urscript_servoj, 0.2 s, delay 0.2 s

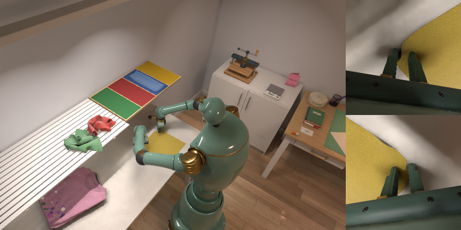R joints 72 20 -84 67 97 -89 26, 558 -123 794, 2 6 -100, 74 -68 -2, 20. L joints 74 18 -88 67 98 -88 33, 550 106 793, 1 -5 -100, -68 -73 3, 21. Torso joints 319. Base. Camera -220 960 2302, 37 -61 -70, -81 -58 8
servoj([1.2642, 0.3510, -1.4653, 1.1607, 1.6858, -1.5533, 0.4510]) # right
rq_move(208) # right
servoj([1.2950, 0.3214, -1.5308, 1.1675, 1.7149, -1.5369, 0.5715]) # left
rq_move(207) # left
set_torso([0.319])
set_base([0.000, 0.000, 0.0000])

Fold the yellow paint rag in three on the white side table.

servoj([1.2545, 0.3528, -1.4719, 1.1791, 1.6713, -1.5454, 0.4689]) # right
rq_move(229) # right
servoj([1.2919, 0.3195, -1.5368, 1.1819, 1.7079, -1.5376, 0.5906]) # left
rq_move(231) # left
set_base([0.000, 0.000, 0.0001])
